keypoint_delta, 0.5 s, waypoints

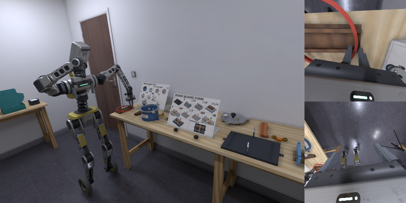R -475 262 1017, 0 100 0, -63 0 -77, 110. L -312 664 1821, 0 100 0, 82 0 57, 19. Base. Camera 699, -3 33 94, 100 9 0

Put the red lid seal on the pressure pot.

R500500500 L500493501485500489516500511
